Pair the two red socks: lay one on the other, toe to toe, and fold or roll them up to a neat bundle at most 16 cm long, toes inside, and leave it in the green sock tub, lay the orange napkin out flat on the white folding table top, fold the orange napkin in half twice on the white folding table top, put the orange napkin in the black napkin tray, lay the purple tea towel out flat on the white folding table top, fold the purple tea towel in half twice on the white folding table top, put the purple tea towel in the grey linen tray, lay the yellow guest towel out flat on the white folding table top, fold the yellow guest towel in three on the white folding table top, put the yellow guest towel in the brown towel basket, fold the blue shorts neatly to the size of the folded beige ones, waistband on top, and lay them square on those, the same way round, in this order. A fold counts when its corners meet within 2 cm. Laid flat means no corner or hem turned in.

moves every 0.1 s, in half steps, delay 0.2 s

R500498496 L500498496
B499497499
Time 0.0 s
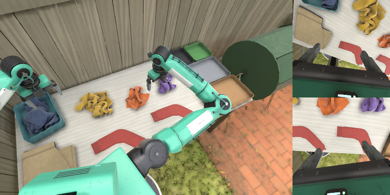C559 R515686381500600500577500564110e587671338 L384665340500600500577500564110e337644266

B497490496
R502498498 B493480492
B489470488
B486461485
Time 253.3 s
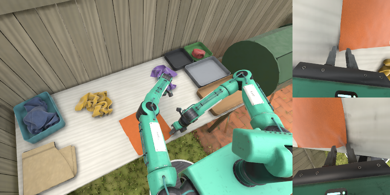C559 R546764336462590481581543540026e643683388 L517764396469589468419457460025e501681332

R478454490510500480500e428452510 L478452488518502482500
R476454487510500480508e428452506 L478452488518502482508
R482454490508500480500 L482452490516504484500
R482454488508500480506 L484454490516504484506
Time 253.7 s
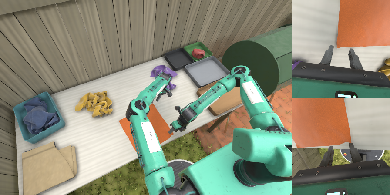C559 R544757336472595487585531542042e634675390 L515757395476595478415469458042e486673329

R468470477508500484500 L468470477512502486500
R451484465506500488505 L449482465508500488505
R441492457506500488500e398492480 L439490461508500490500e425490452
R439492455506500488506e399492474 L439492461508500490506e427490448
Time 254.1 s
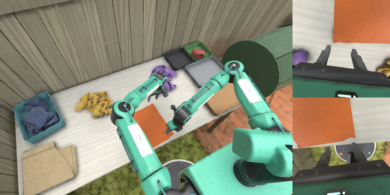C559 R540749333485599493588517544056e618667390 L511748392486599490411483457056e470666322

R443492457506500490500e405494470 L441494457506500490500e431494446
R445492459504500490505 L441496457506500490505e435500443
R445492459504500490500 L441496461506500490500e439502441
R445492461504500492500 L445494465506500492500
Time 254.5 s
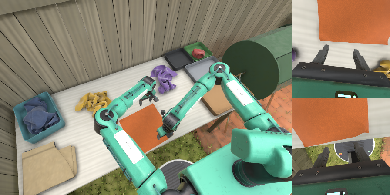C559 R527747324493600497590507544067e597666384 L497747384494600496410493456067e454664311

R467496473504500494500 L467496475504500494500
R490498490502500498500 L490496492
hold
hold
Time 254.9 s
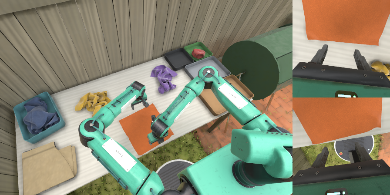C559 R516746316500600500590500544072e581665377 L486746377500600500410500456072e443664299

L502498498
hold
R504512500500498500503 L498512496500498500503
R508538506500494500500 L498538496500494500500
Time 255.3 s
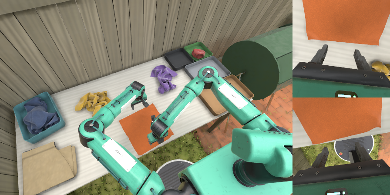C559 R516746317500600500590500544072e581665377 L487746377500600500410500456072e442664299

R512560510500492500495 L496558494500492502495
R512566508500492502500 L496564496500492502500
R512564506500492502500 L496562496500492500496e508532506
R510564506500492500500 L496562494500492500500e508532506
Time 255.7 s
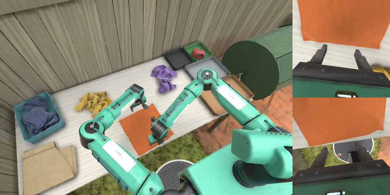C559 R517754318500600500588500547069e582670377 L485753376500600500412500453072e442668299

R508552506500494500500e500526498 L496552494500492500500e508528504
R504532502e500514498 L498532496
R502516500502498500503 L502516498
R502514498 L504514498
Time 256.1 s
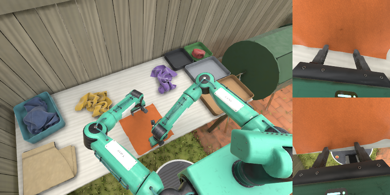C559 R519767319500600500586500552069e583677377 L484767376500600500415500448068e444675300

R502510498500500502497 L502510498
L502506500
R502500500500500500500 L502502500
R502502500
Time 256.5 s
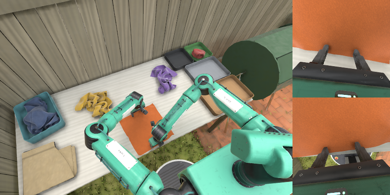C559 R519771319500600500585500553070e582679376 L484770375500600500415500447068e444677300

L502500498
hold
hold
R502502500500500500490 L502500498500500500490
hold
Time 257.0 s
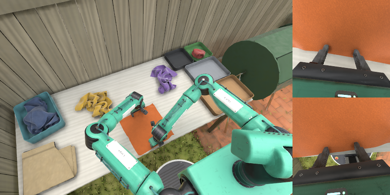C559 R519771319500600500585500553068e582679376 L484771376500600500415500447068e444677301

hold
R502502500500500500497
hold
hold
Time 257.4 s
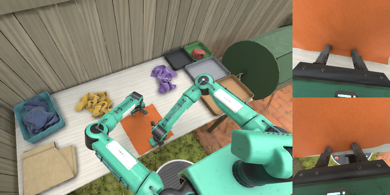C559 R519771319500600500585500553056e582679376 L484771376500600500415500447058e444677300

R502502498500500500490 L502500498500500500490
R502502498500500500490
hold
hold
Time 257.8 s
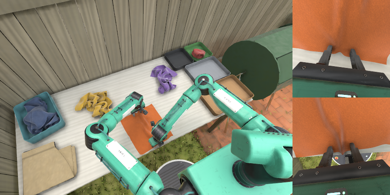C559 R518771319500600500585500553046e582679376 L484771376500600500415500447048e444677300

hold
hold
R502502500500502500505
hold
R504502500500500500496
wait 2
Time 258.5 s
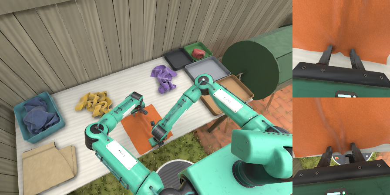C559 R518771319500600500585500552051e582679376 L484771375500600500415500447048e444677300

R502502498
hold
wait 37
R502502500500500500490 L502500498500500500490
hold
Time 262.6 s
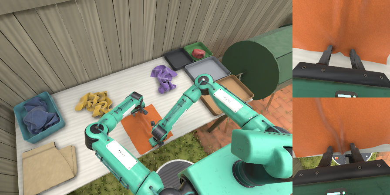C559 R519771319500600500585500553047e582679376 L484771376500600500415500447048e444677300

L502500498500500500497
hold
hold
hold
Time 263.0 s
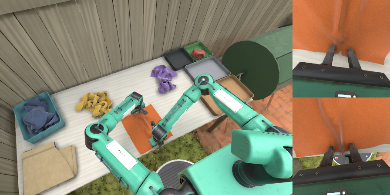C559 R519771319500600500585500553037e582679376 L484771375500600500415500447035e444677300

R502502498500500500490 L502500500500500500490
L502500500500500500490
hold
hold
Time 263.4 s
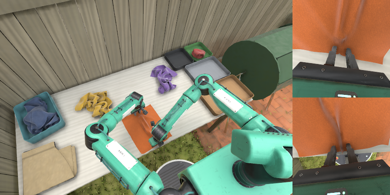C559 R518771319500600500585500553027e582679376 L484771376500600500415500447026e444677300

R502502500500500500490 L502500498500500500490
L502500498500500500490
R504502500500500500497
hold
hold
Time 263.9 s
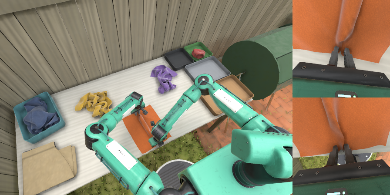C559 R518771319500600500585500553015e582679376 L484771375500600500415500447016e444677300

R502502498500502500492 L502500498500500500492
hold
R502502498500500500503
L502500500500500502503
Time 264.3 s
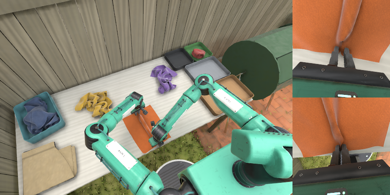C559 R519771319500600500585500552005e582679376 L484771375500600500415500447006e444677300

hold
L502500500500500500500
R502502500500500500495 L502500498500500500495
hold
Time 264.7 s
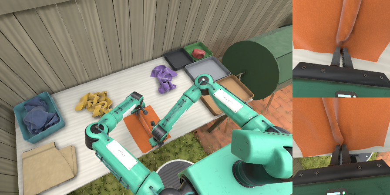C559 R519771319500600500585500552006e582679376 L484771376500600500415500448008e445677301

hold
hold
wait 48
L500496500500500500509
L500492500500500500527
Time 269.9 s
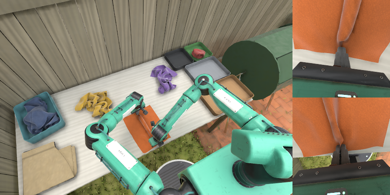C559 R518771319500600500585500553002e582679376 L484771375500600500415500448000e444677300

L502490500
L502492500500500500527
L502494500
L502496498
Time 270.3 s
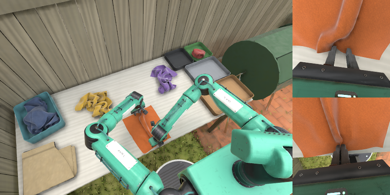C559 R518771319500600500585500553002e582679376 L484770375500600500415500448037e444676300

L506496492
L508496486
L510498484
L510500486500500500505
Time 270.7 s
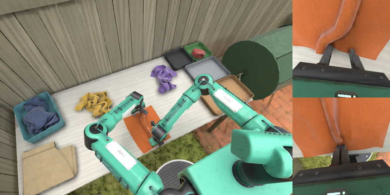C559 R518771319500600500585500553002e582679376 L485769375500600500415500448046e444676300

L508502492
L504504496500500500497
L504506498
L502506498
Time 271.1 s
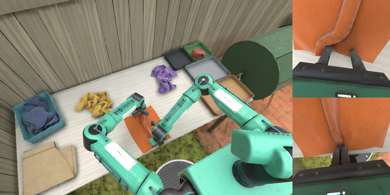C559 R518771319500600500585500553002e582679376 L486769372500600500415500448051e443676299

hold
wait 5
L502500500
L504500502
hold
